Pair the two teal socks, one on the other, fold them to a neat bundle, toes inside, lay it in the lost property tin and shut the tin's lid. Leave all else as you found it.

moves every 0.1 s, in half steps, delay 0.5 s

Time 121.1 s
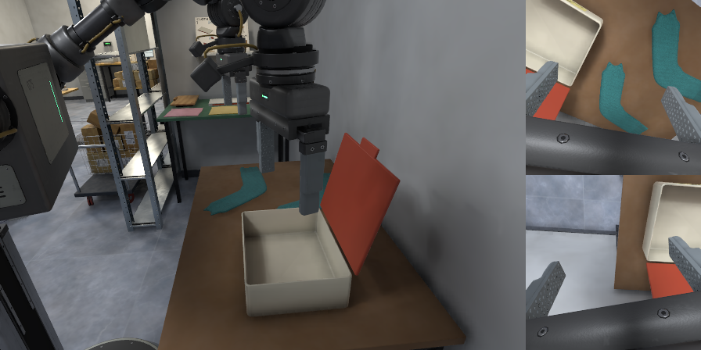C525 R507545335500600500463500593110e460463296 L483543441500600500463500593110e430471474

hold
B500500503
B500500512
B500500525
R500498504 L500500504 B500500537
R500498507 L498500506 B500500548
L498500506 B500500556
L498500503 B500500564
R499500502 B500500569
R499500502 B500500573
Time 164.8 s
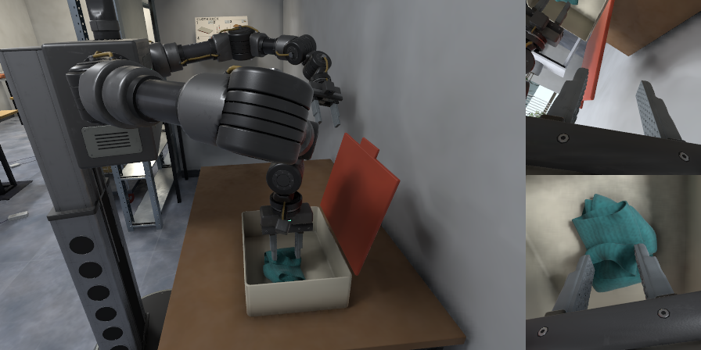C525 R512616392501600500400501491058e500518338 L548563462506564423594521525052e485511543

hold
hold
hold
R507500485500500500503
R516498467500500500508
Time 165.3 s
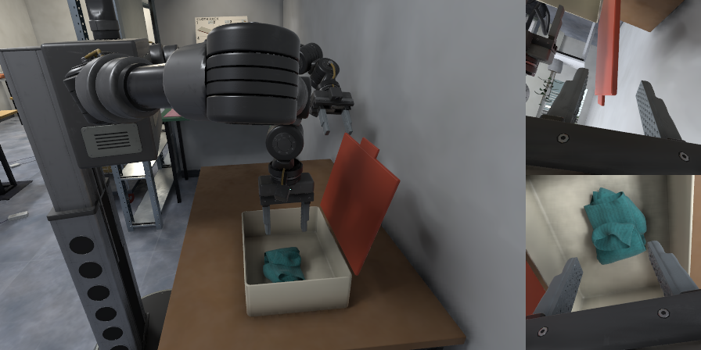C525 R511601392500600500400501491070e498511337 L550562444507558419598510515052e487514533

R526498441
R534498420500500500512
R541498405
R543498402500500500506e453502458 L500502496
R545498400 L500514481
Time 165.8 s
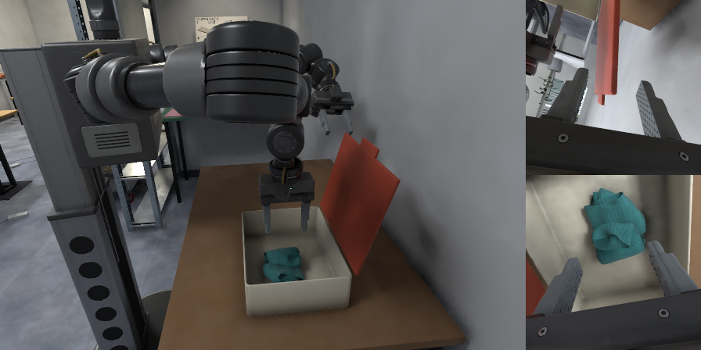C525 R512601391500600500400500491070e498511336 L550562444507557418598510515052e487514534

R543496402498500499506 L502528463
R545496400 L498540447499500497500
R545498400498500499505 L491542440502502494480e507520459
R543498402 L461526454502510485500e503504499
R541496410 L430508472502516475474e498488541
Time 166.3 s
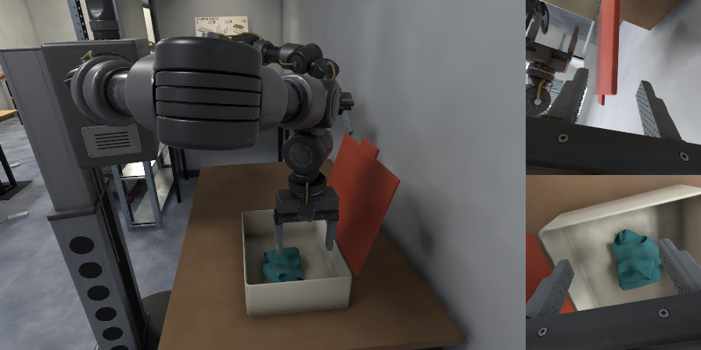C525 R522601369500600501400500491090e485513323 L550563444507557418598510515052e487515532

R532496431 L412500489500520469500
R522496455 L410504492502522468496
R510498478 L417510492503524469500
R505500492498500499503 L424514489503524469503
L431520489503524469500
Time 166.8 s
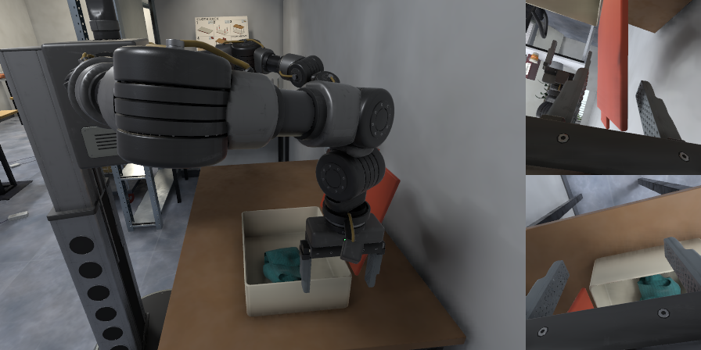C525 R533600344500600501400500491101e480515320 L546571431508558419599502511038e487518529

L434526491503524469503e498496511
R499498502 L438530494503524469500e498496506
L440532493503522469503e500502500
L444536491502522468500e501510498
L449540491502524468503
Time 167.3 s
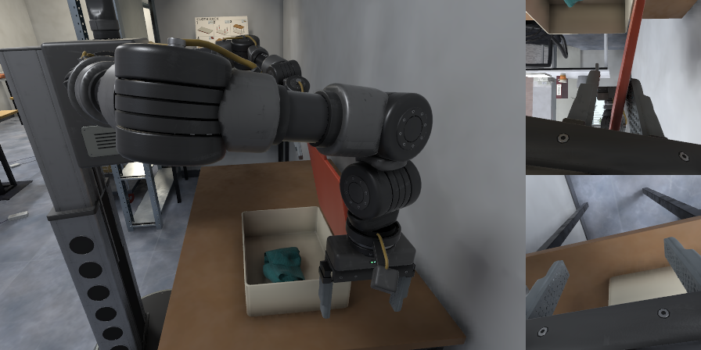C525 R537600335500600500400500491101e481515320 L527573429508557418597477494029e486516538

L455542493503524469500
L458542492503522469503
L462542492503522469500
L464544494503522469500
L468546494502522468500e504520483
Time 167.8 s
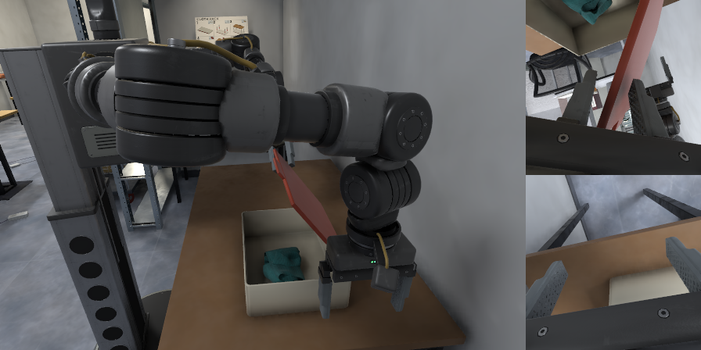C525 R537600335500600500400500491104e481515320 L511580427508557418584452474035e486516539

L470546495502522468500e504520483
Re502506501 L474548496503522469500e502524485
L476548497503522469503
L479540503502520471500
L482532510503518473500
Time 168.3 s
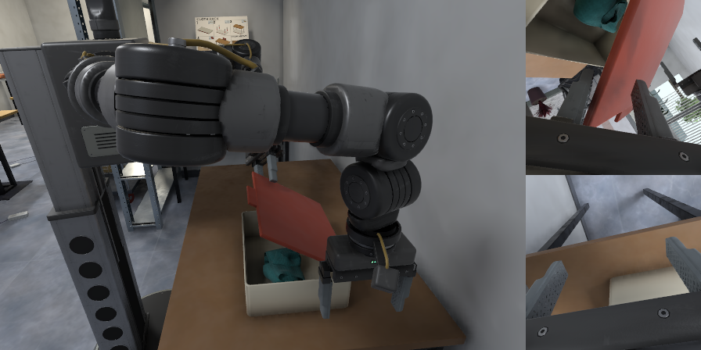C525 R537600335500600500400500491104e481515320 L501591425507557418561432458041e487521537

L485522519502516478500e496520517
L489512524502512482500e494522527
L492504528501510487500e495510530
L494496525500506493500
L497488524500504496500
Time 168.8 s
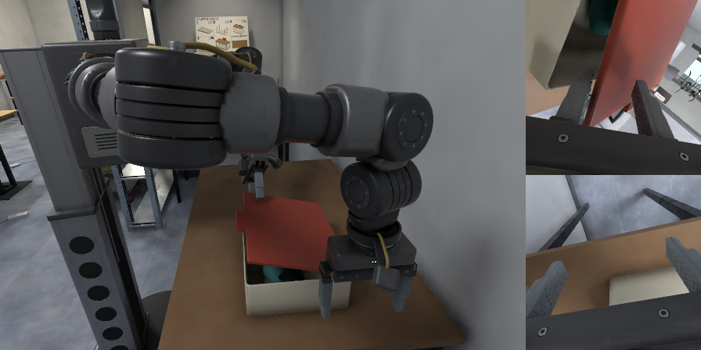C525 R537600335500600500400500491104e481515320 L494603424508557418531421448044e487528533

L497482524501502498515
L498466532501498503500
L500446540498496506534
L502430549498494506500
L503424552499494509522e483428553
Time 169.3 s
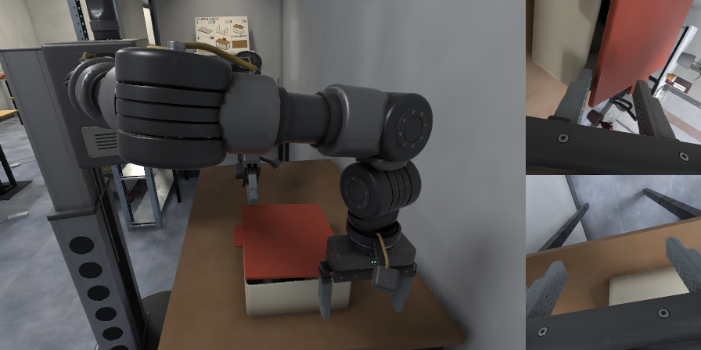C525 R537600335500600500400500491104e481515320 L492606430508557418513418444044e486531539

L503432544499496509500
L502446534500496507500
L500470519
L499488509
R500500500 L499498502
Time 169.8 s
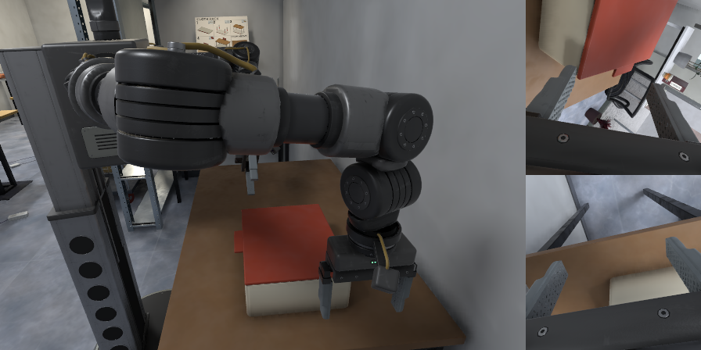C525 R537600335500600500400500491104e481515320 L492593440508557418517418445085e483518551

hold
hold
L500500500
hold
hold
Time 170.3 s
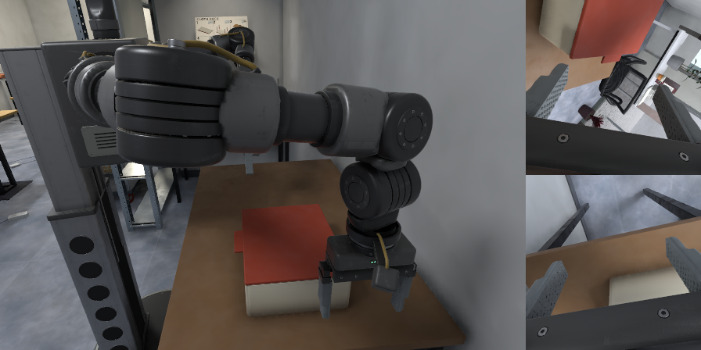C525 R537600335500600500400500491104e481515320 L492584446508557418521419445090e481511556

hold
hold
hold
hold
hold
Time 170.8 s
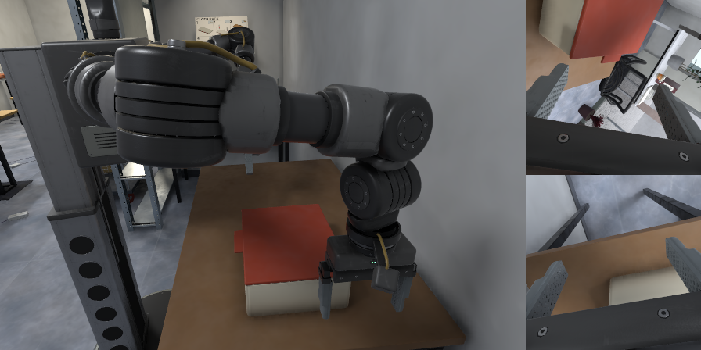C525 R537600335500600500400500491104e481515320 L492584446508557418521419445090e481511556

hold
hold
hold
hold
hold
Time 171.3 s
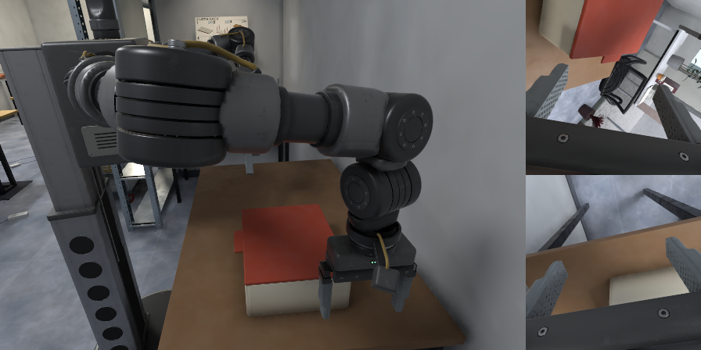C525 R537600335500600500400500491104e481515320 L492584446508557418521419445090e481511556

done
